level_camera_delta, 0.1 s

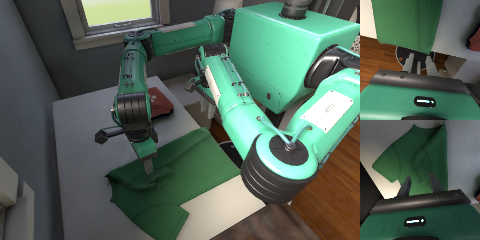R -106 508 373, 1 100 0, -50 1 86, 50. L 97 477 571, 1 100 0, -50 1 87, 33. Base. Camera 628, 0 67 74, 100 0 0

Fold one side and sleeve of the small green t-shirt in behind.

R511523493500500500500 L500500500500500500500 B500500500
